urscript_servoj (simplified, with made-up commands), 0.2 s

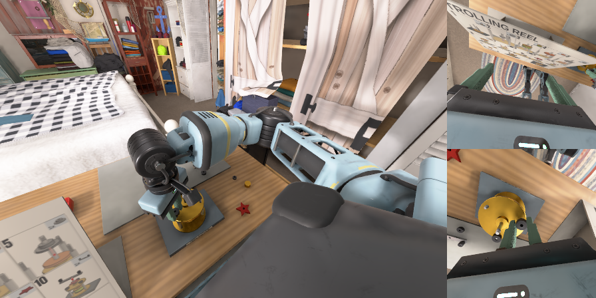R joints 110 31 -81 117 -93 97 -125, 419 -96 119, 0 0 -100, -51 86 0, 22. L joints 4 137 40 105 133 -86 40, 436 283 338, 0 0 -100, 0 -100 0, 110. Torso joints 406. Base. Head -42 39. Camera 178 -57 503, 58 -52 -63, -66 -75 0
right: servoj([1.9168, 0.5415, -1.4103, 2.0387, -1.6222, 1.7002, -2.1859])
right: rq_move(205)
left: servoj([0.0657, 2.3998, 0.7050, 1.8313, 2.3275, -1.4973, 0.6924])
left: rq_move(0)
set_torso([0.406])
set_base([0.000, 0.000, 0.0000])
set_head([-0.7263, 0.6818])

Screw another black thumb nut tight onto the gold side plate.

right: servoj([1.9121, 0.5427, -1.4146, 2.0384, -1.6280, 1.6951, -2.3447])
right: rq_move(226)
set_base([0.000, 0.000, -0.0004])
